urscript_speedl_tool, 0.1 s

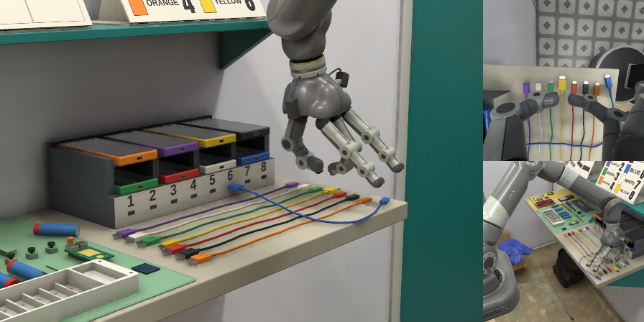R 145 310 1311, 19 97 14, 73 -4 -69, 13, tips 0 -19 158, 30 124 157, 0 17 160, -30 125 157. Camera 352, 0 22 98, 100 1 0

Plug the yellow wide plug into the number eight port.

speedl(in_tool([0.000, 0.000, 0.000, 0.00, 0.00, 0.00]), a=5)
rq_move(231)
set_thumb([0.000, 0.000, 0.000])
set_index([0.000, 0.000, 0.000])
set_middle([0.000, 0.000, 0.000])
set_ring([0.000, 0.000, 0.000])
